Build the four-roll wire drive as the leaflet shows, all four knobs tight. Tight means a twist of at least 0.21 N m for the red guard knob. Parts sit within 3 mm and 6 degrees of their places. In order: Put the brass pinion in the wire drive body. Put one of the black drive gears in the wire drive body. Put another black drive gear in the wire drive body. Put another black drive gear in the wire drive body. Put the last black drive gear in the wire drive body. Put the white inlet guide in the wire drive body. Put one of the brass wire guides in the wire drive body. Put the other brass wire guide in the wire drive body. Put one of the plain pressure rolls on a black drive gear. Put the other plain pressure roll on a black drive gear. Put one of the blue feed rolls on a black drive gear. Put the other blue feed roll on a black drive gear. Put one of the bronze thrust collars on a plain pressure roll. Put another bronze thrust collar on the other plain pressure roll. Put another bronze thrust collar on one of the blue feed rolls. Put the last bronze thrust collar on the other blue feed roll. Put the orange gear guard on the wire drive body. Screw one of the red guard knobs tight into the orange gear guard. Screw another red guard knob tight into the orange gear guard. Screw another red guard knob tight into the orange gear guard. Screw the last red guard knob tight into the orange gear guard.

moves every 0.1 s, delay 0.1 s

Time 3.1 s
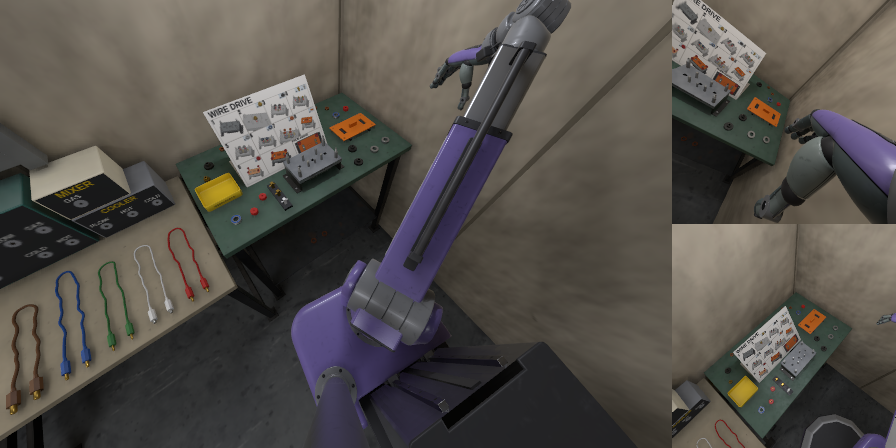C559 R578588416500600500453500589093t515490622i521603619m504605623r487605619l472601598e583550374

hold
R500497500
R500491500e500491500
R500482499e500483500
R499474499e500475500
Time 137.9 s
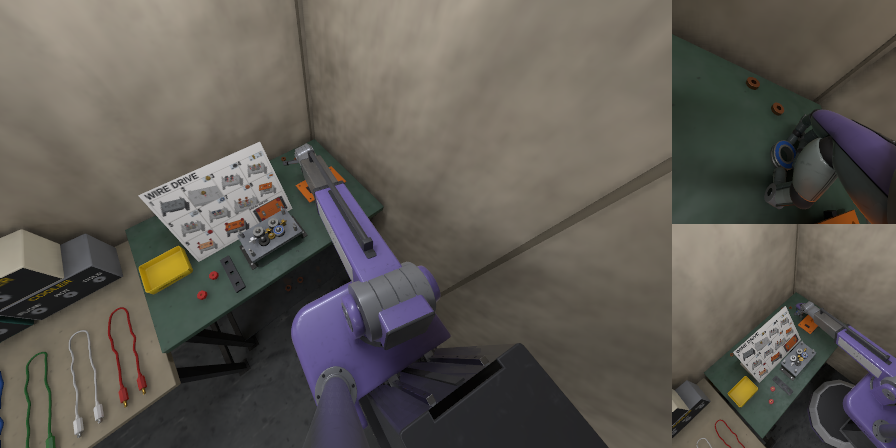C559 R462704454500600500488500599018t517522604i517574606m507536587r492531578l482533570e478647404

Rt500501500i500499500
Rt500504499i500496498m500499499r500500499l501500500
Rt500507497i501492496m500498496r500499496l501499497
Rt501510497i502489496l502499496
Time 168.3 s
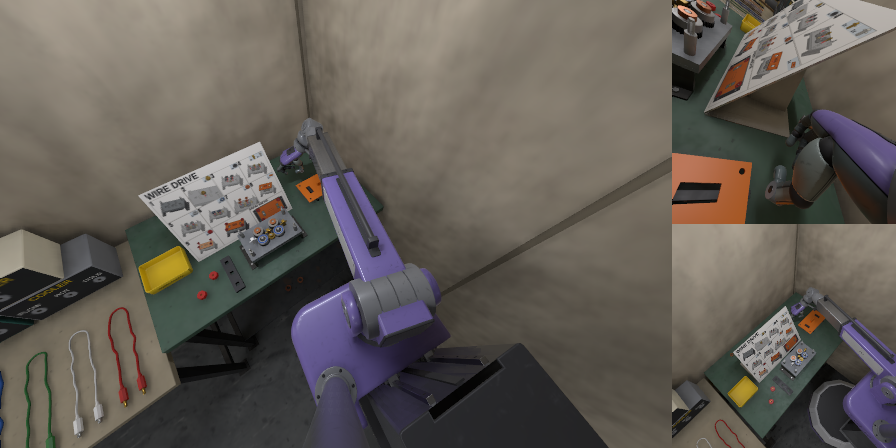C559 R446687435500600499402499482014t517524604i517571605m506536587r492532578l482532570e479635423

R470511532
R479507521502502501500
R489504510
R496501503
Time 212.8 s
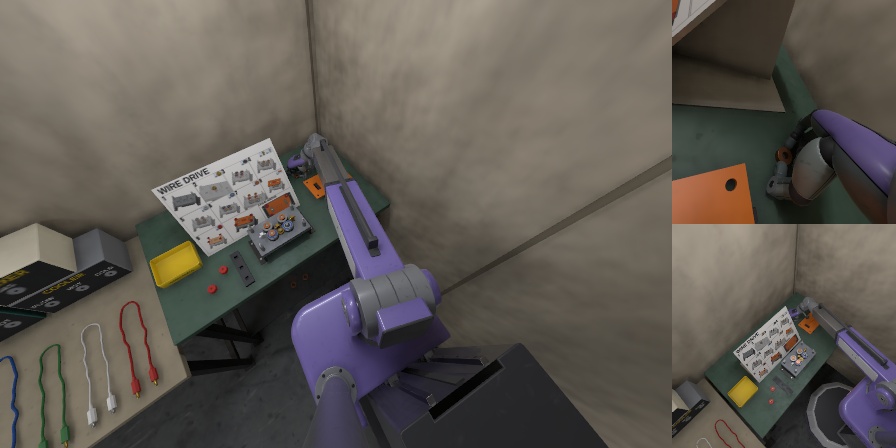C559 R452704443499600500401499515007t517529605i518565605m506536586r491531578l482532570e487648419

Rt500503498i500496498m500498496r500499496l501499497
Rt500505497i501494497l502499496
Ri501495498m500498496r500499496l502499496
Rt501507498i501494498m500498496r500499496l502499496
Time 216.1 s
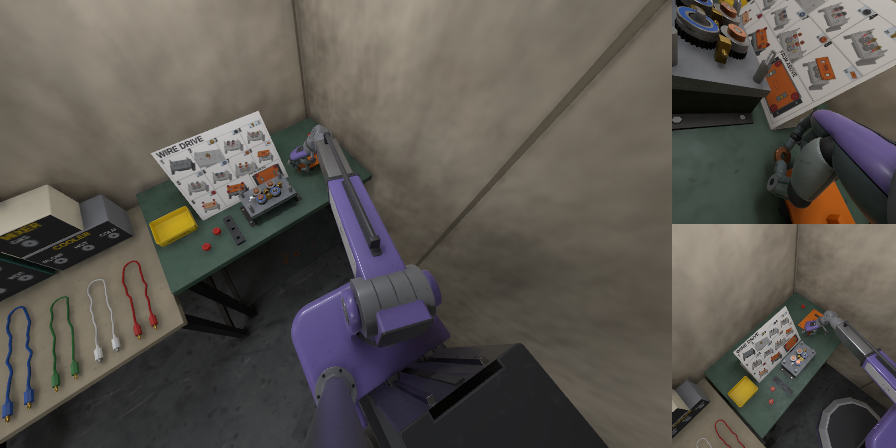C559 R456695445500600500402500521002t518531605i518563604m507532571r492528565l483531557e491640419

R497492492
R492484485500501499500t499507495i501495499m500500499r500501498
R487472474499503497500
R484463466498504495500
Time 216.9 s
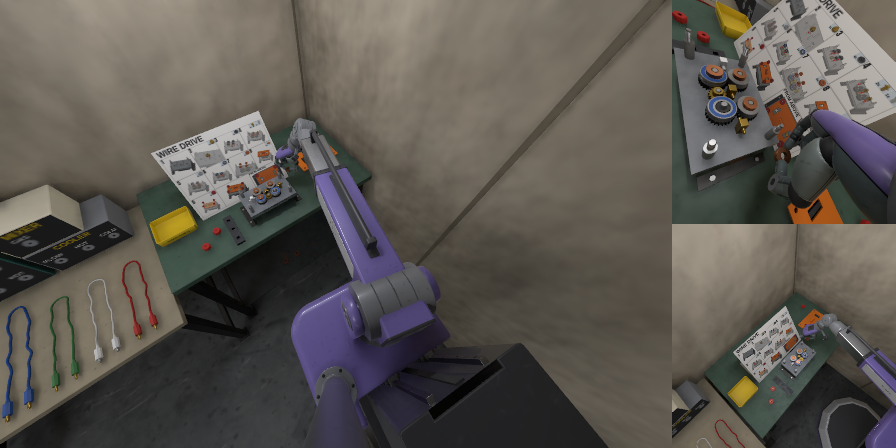C559 R446674423509599496405510531002t517531604i518564605m507532570r492529564l483531556e478620397

R476494447498507493500i501493497
R479504454498506494500
R486511467498504496500
R491512480499502498500
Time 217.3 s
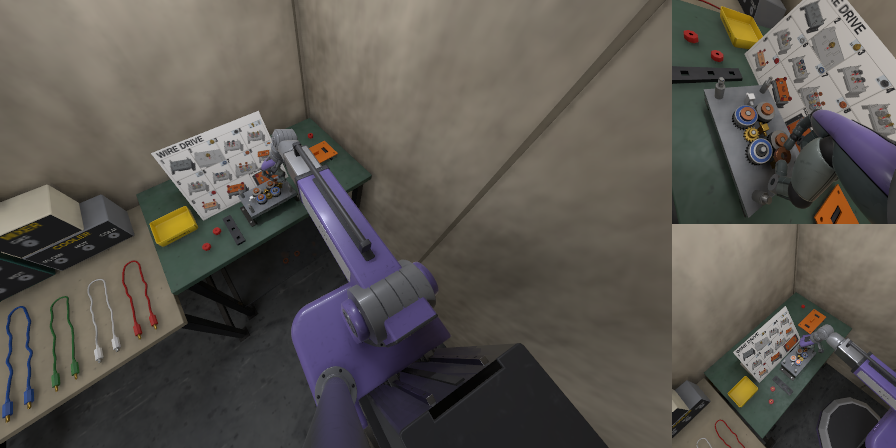C559 R437675404518598493410519538002t517531604i518564605m507532570r492529564l483531556e469619380

R496508491500501500500
hold
R501500499
hold
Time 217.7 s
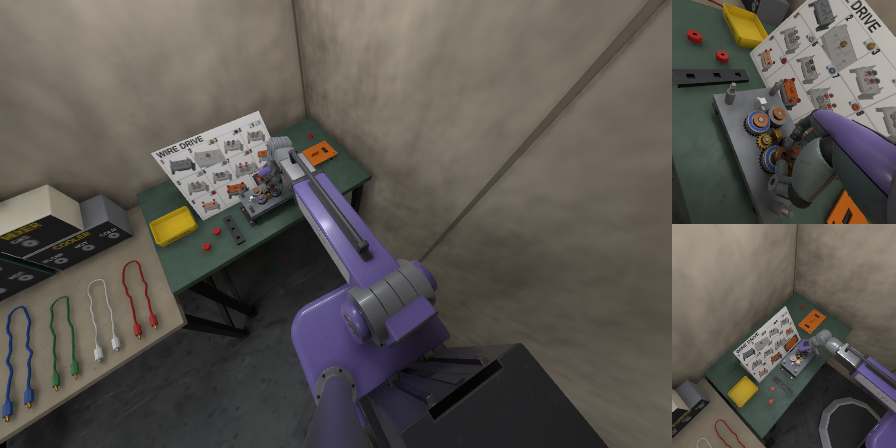C559 R437677403517598493410519539002t517531604i518564605m507532570r492529564l483531556e468620378

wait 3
R501501500
R502503501
R502504501
R501504500
R501504499
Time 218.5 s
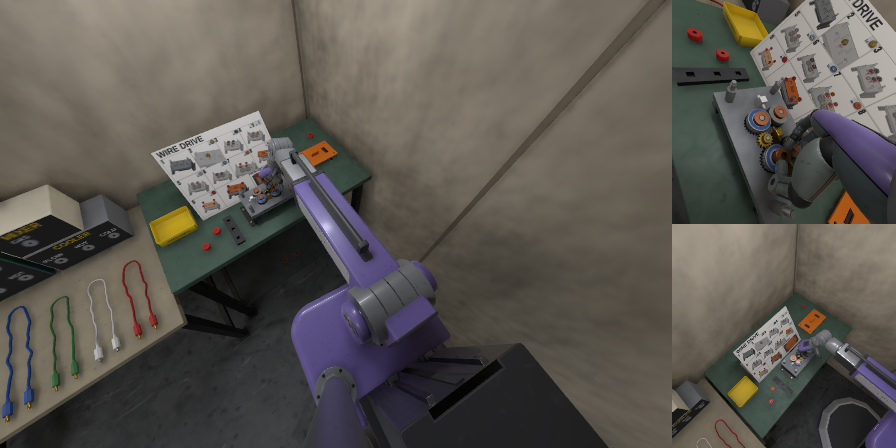C559 R437678403517598493410519539002t517531604i518564605m507532570r492529564l483531556e468622378

R501504499
R501504500
R501504500
R501503500
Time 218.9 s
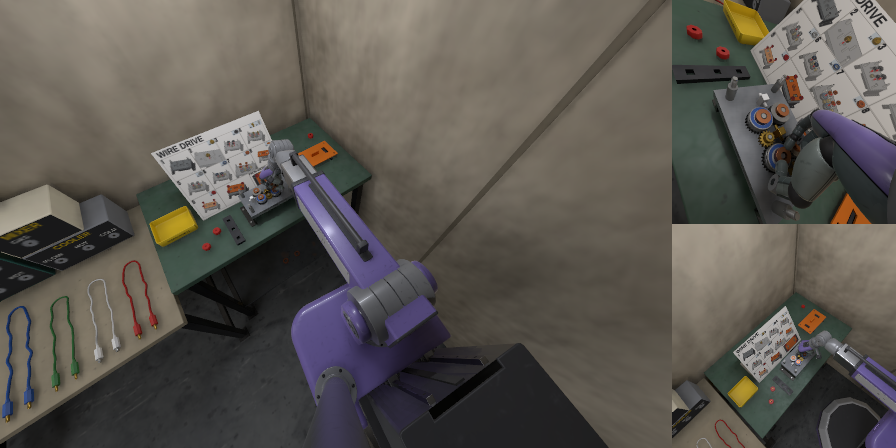C559 R437680403517598493410519539002t517531604i518564605m507532570r492529564l483531556e468623378

hold
hold
Rt500505497i501495498
R501500499t500502499i500498499r500500499
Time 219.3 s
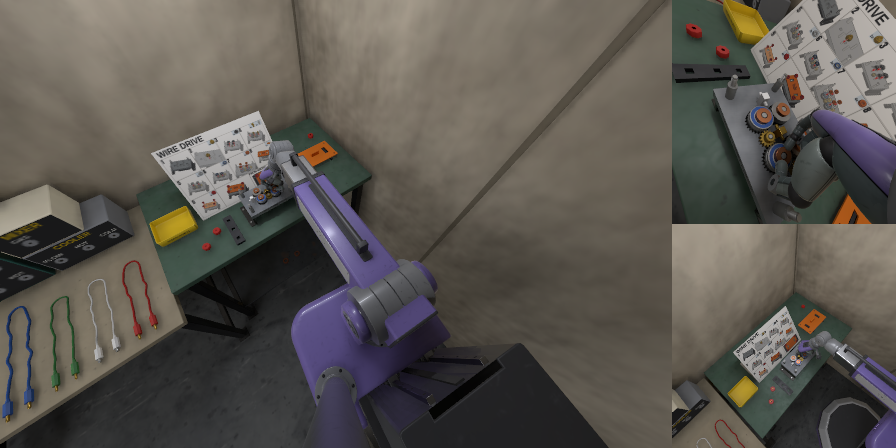C559 R437680403517598493410518539002t517531605i518563605m507532570r492529564l483531556e468624378

R501499499t500499500i500501500r500500501l500500501
Rr499500500l499500500
Rt500499500r500500499l500500499
Rt500498500i500501500r500500499l501500500
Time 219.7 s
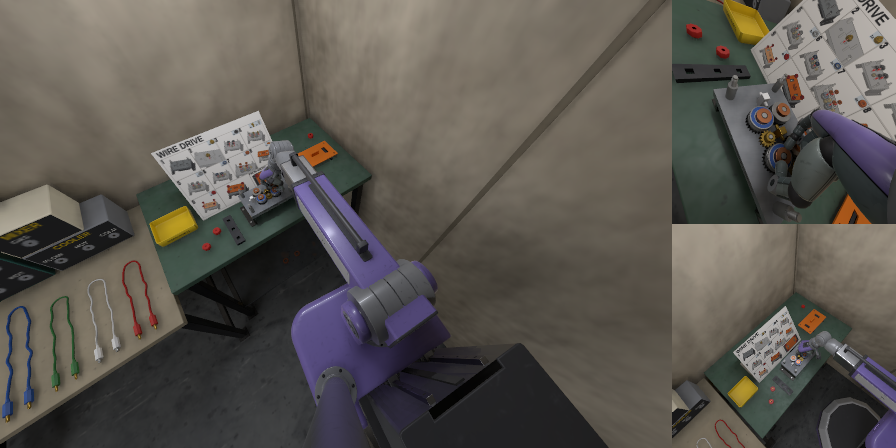C559 R437680403517598493410519539003t517530605i518564605m507532570r492529565l482531557e468623378

R501499500t500496500i499504501l501500500
R502497500t500494501i499508501m500501505r500500503l500499504
R502493500502500505500t500496500i499508501m500502510l500500505
R503489499504500509500t500498499i499506500m499502511r499501509l500501509
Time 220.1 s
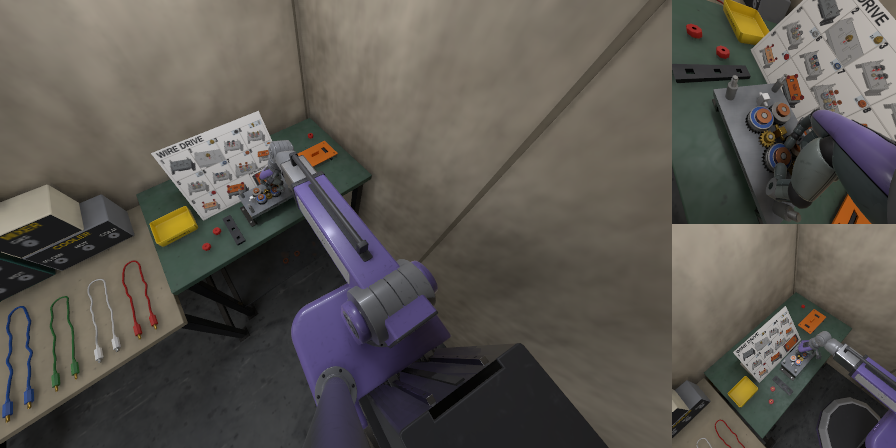C559 R437680403517598493410518539011t517525605i517570606m507533573r492529566l483530558e469623378

R503486499505500512500i500501500m499503510l500501506
R503486499505500512500i500498500m499502507r500501504l500500506
R502491499504500509500m500501503r500501503l500500505
Rm500501502r500501503
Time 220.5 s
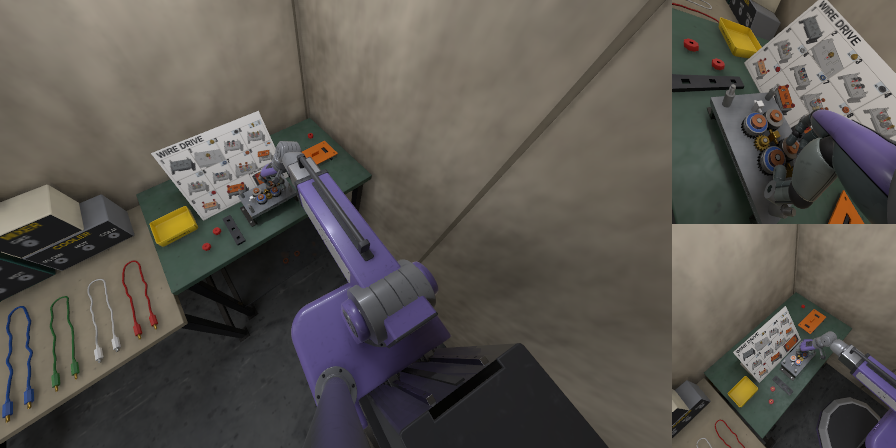C559 R437675403502600499408502539015t518524604i517572606m506535585r492530574l482531566e475622374

R501499500r500501503
Rl500501502
hold
Rt500500501i500501501m500501501
Rt500495507i499508509m499505508
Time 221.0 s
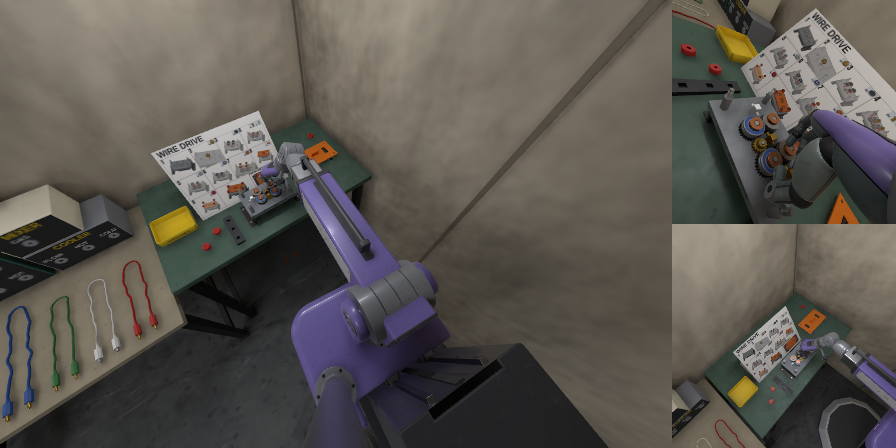C559 R437675403500600500408500539015t517524604i517572606m506536586r492531578l482532570e476622373

Rt502484514i501519513m498521527
Rt500473516i504527511m498552535
Rt499473510m501559526l500501501
Rt497482504i505509501m502540510
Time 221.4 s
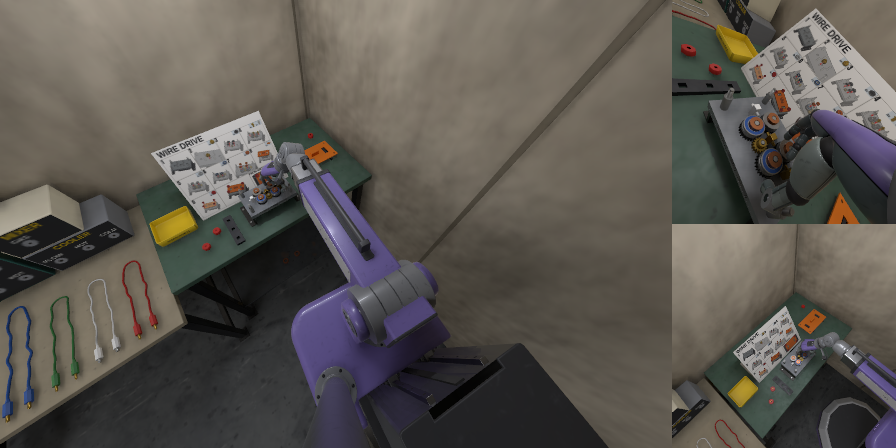C559 R437675403500600500408500539077t518498622i520599620m504583623r492531578l482532570e476622373

Ri504505499m502524500
hold
Rt499499500m500506499
R502494502499501500500t499503499i500496501m500496499
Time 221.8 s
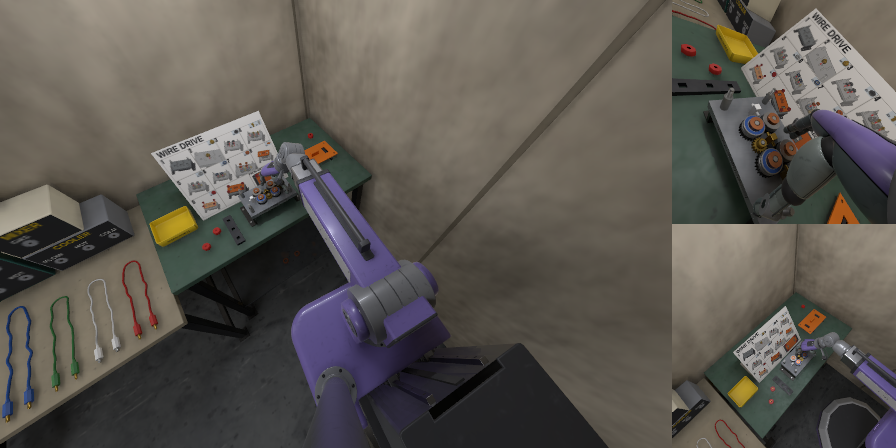C559 R437675403500600500408500539093t516490622i524603619m506606623r492531578l482533570e476622373

R504484507499502500500t499507500i500492503m500491500
R511478519500504500500t500509500i500491503m500489500
R519478535500507500500t500510500i500493502m500489500
R526487549500510500500t500510500i500492502m500489500
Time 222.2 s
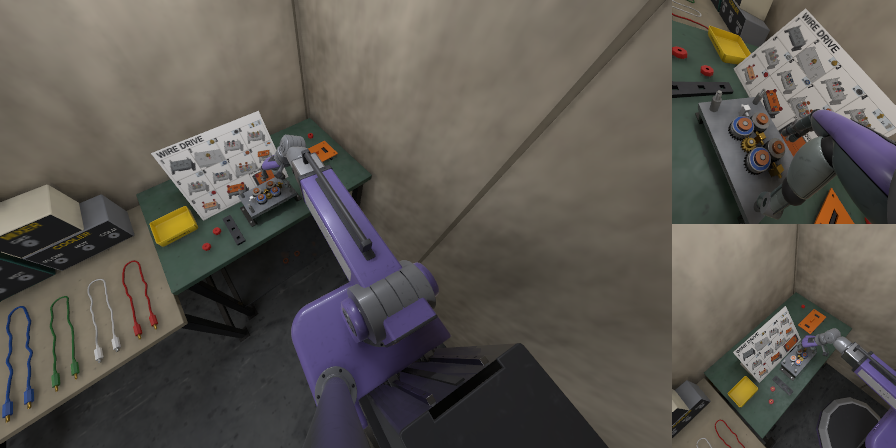C559 R440668410500600499410500544079t515500622i524594622m506594623r492531578l482533570e478617379

R530499559500513500500t500511500i500491501m500489500
R532511562500513500500t500510500i500490501m500489500
R532516562501513500500t500508500i500490500m500489500
R532518561501513499500t500506500i500490500m500489500
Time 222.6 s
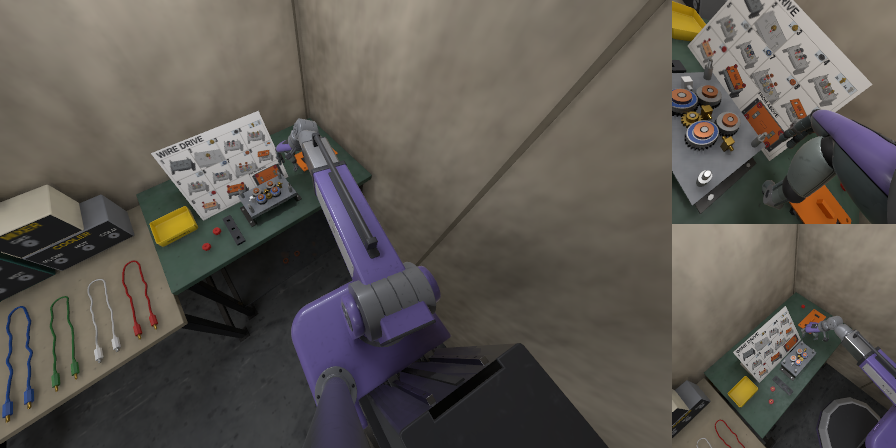C559 R452671433500600499419501559053t515512622i524582623m506580623r492531578l482533570e485619397

R532518561501514499500t500505500i500492500m500489500
R532518561501514500500t500506500i500492500m500495500
R532518562501513500500t500507500i500493500m500495500
R531518558501512499500t500508500i500494500
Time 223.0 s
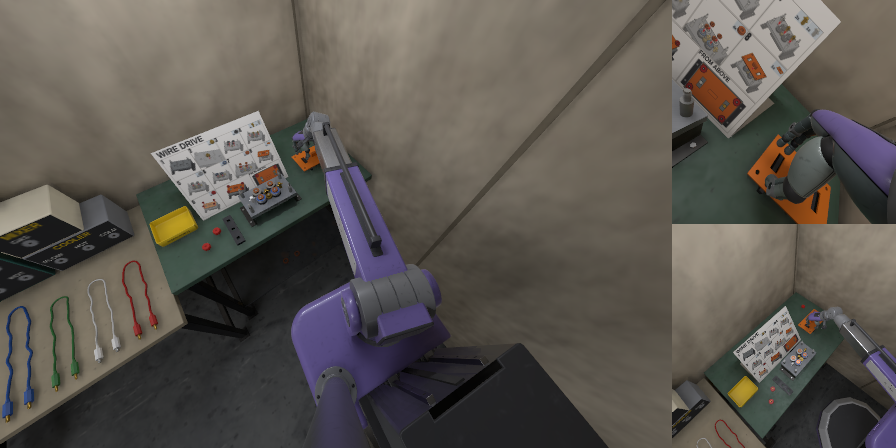C559 R465679460500600498432501573034t515521622i524570623m506569623r492531578l482533570e492625416

R527519552501511499500t500508500
R521520539501509500500t500505500
R513521523501506500500t500502499i500498500m500498500
R505516509t500502500i500499500m500499500
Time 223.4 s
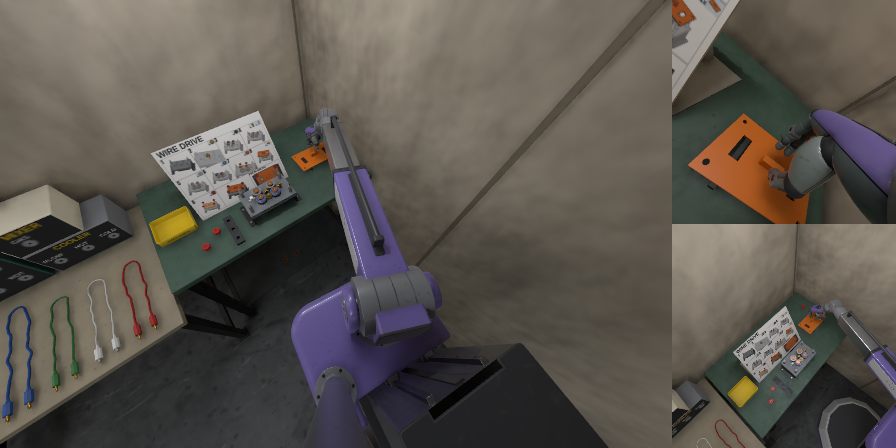C559 R472687474500600498440501580025t515527622i524567623m506567623r492531578l482533570e497632430

R501508501
Rm500501500
hold
hold
R500507499501500500500
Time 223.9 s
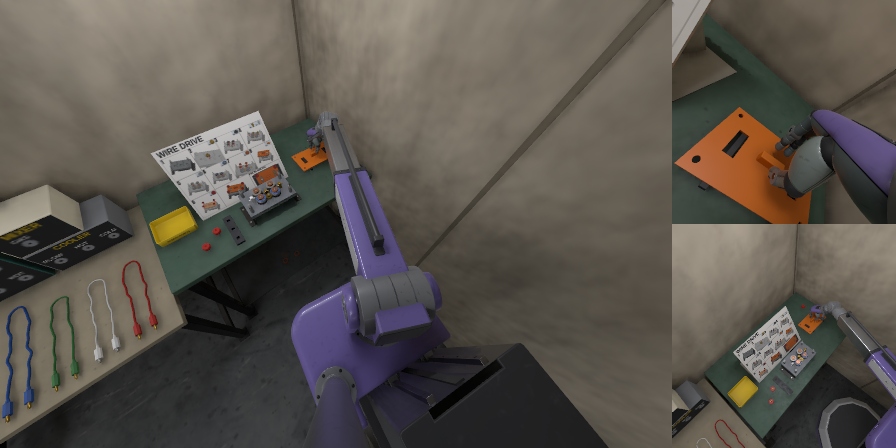C559 R473688474500600499440501580024t516528622i524567623m506567623r492531578l482533570e497634430

R500514499
R500516499501500500500
R500513499
hold
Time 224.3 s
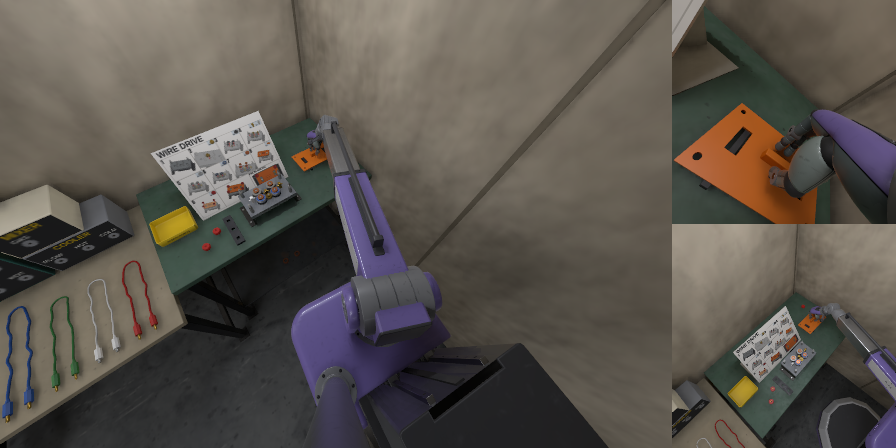C559 R472693474500600500440500580024t516528622i524567623m506567623r492531578l482533570e497639430

hold
R501499499
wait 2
Rt499505499i500495499m500496500
Rt499506500i500493499m500495500
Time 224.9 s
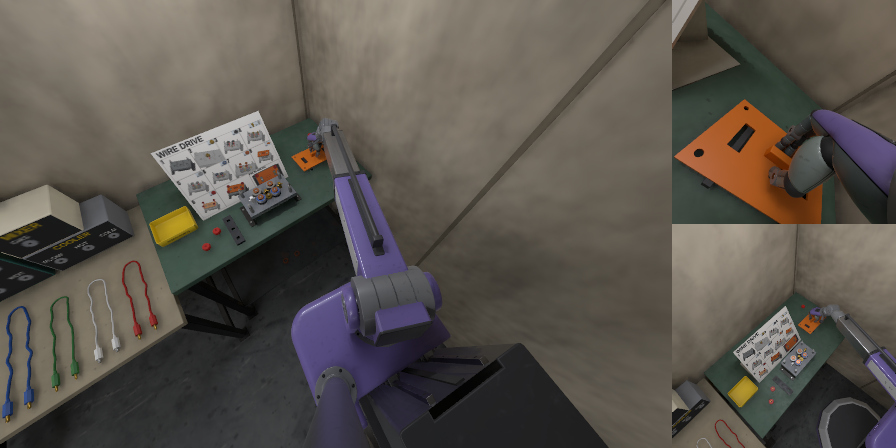C559 R472694474500600500440500580019t515531622i524564623m506565623r492531578l482533570e497640429

Rt500506500m500495500
Rt500505500m500495500
Rt500504500i500503501m500495500
Rt500505500m500495500
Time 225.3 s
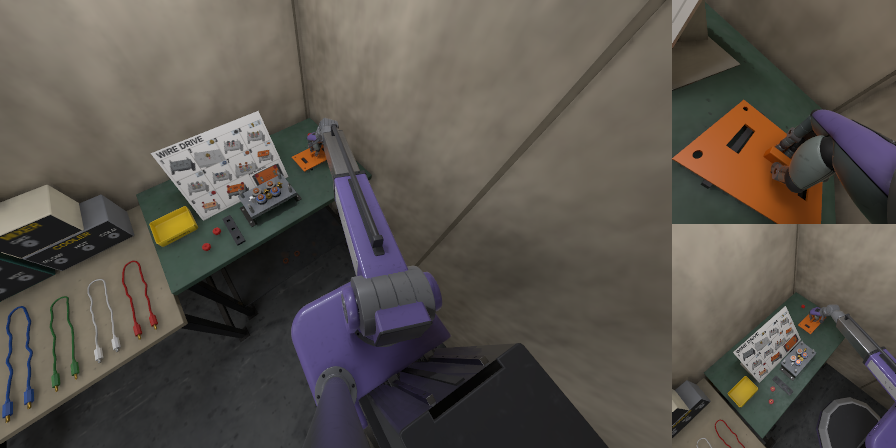C559 R472694474500600500440500580011t515535622i524561623m506560623r492531578l482533570e497640429

Rt500503499i500499500m500498499
Rt501509496i499495499m500496497r500499497l501499498
Rt502514494i499492498m500493496r500499496l501499496
Rt502514494i499493498m500492496r500499496l502499496
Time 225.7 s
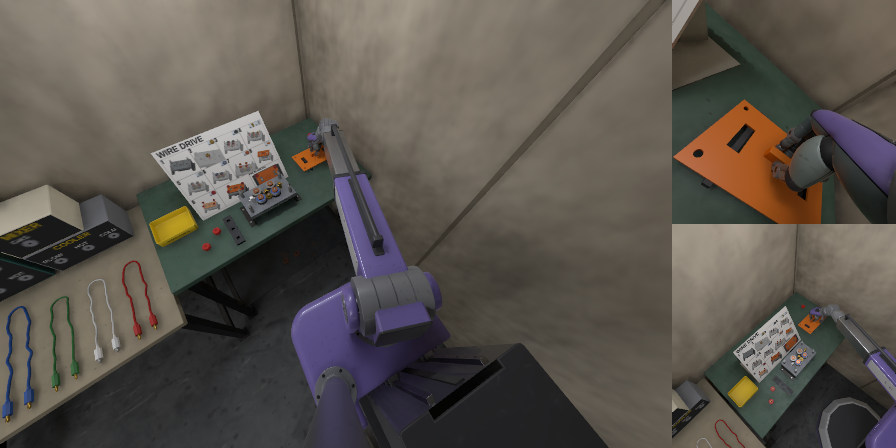C559 R472694474500600500440500580008t515537622i523560622m506560623r492531576l482532568e497640429

Rt501514494i499493498m499491496r500499496l502500496
R500497499r500499496l502500496
R500491499m499491497r500499496l501499496
R501484497r500499496l500499496
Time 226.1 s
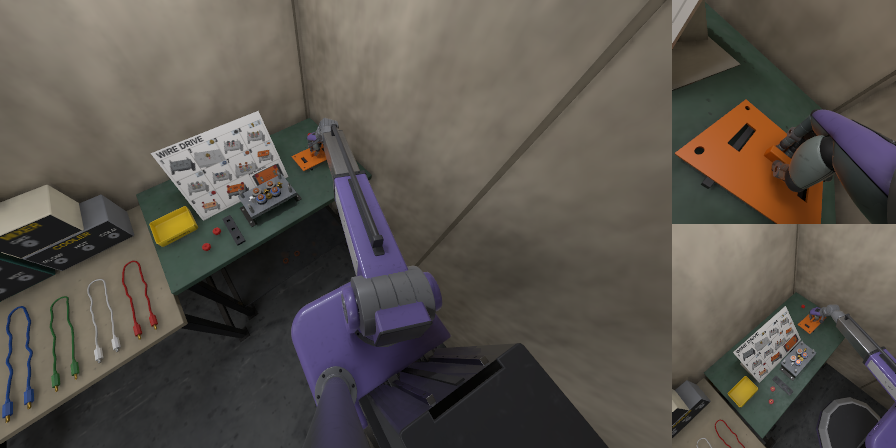C559 R472694474500600500440500580007t515537622i523560622m506559623r492529572l484531563e497639429

R501476487m500492497r500499496l500499496
R501471475r500499496
R500469461500499500500r500499496l501500498
R499469452
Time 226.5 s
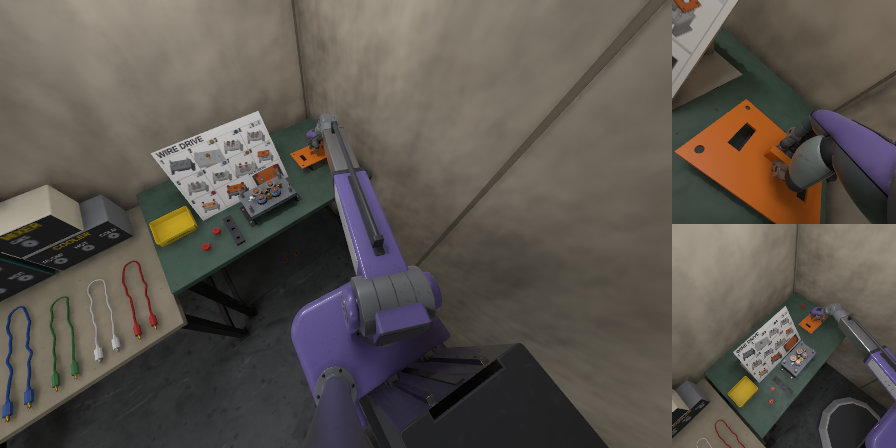C559 R472684466500600501440500580007t515537622i523560622m506559623r492528567l483530558e497630421

R498471447r500500497l500501499
R496471447
R493472447
R489472448r499501498
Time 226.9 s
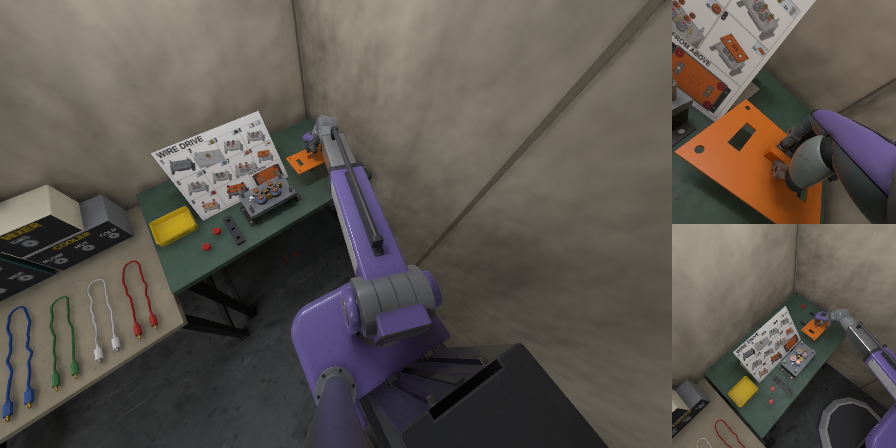C559 R470671443500600501440499580007t515537622i523560622m506559623r492528565l483531557e496621401

R484474448499499500500
R478478449
R471486451
R464494454500499501500
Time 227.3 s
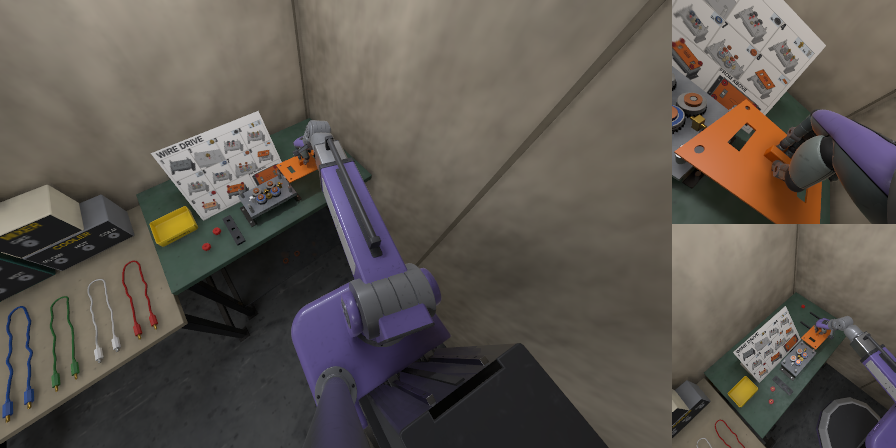C559 R462665426500600501439500580007t515537622i523560622m506559623r492529565l483531557e491614382

R458498458
R454499462
R452499467499499500500
R451499470
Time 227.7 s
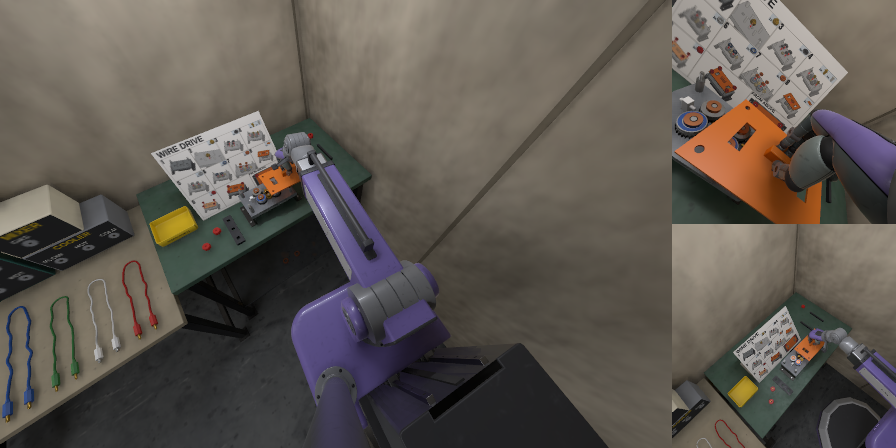C559 R445664411500600501439499579007t515537622i523560622m506559623r492529565l483531557e477614369

R456500475
R462500480
R472500486500499501500
R481500490t501513495m499491496r500500498
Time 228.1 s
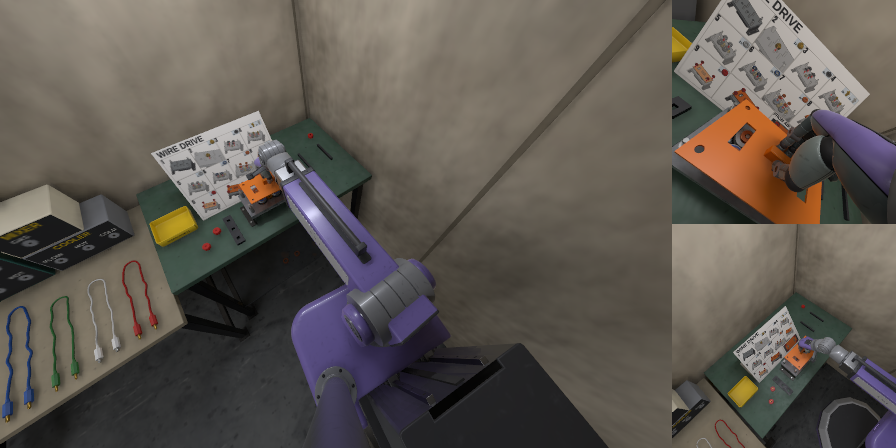C559 R430665403500600501438500579007t515537622i523560622m506559623r492529565l483531557e465614363

R491500494
hold
hold
hold
hold
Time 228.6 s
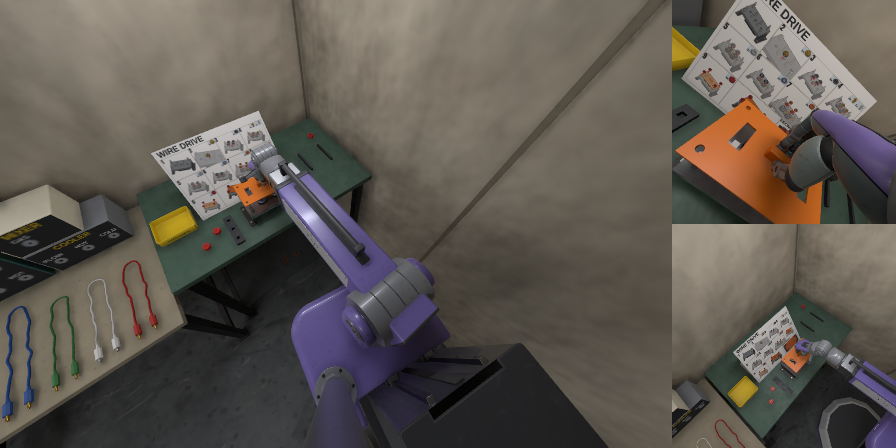C559 R427665401500600501438499578007t515537622i523560622m506559623r492529564l483531557e463615362

hold
hold
R502499500
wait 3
R501499500
R501499501501499500500
R502501501
R502503500501499500500
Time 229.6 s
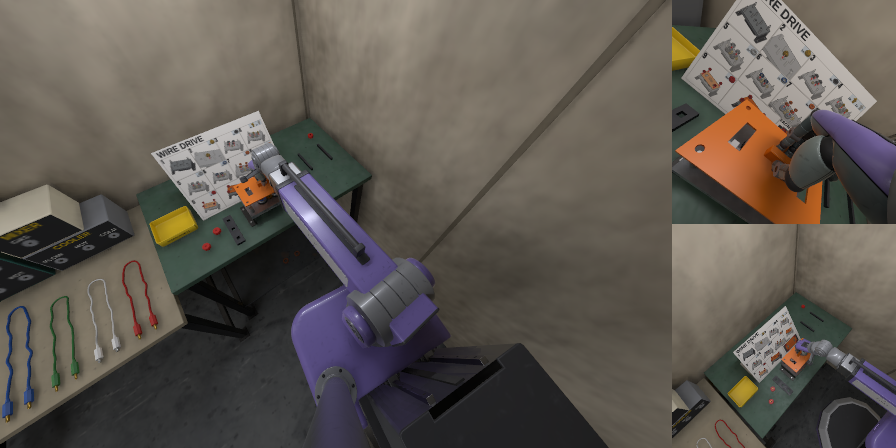C559 R427665402500600501437499578007t515537622i523560622m506559623r492529564l483531557e463615362

R501505500
R501505500t500513495i499494499
R501505500
R501504499
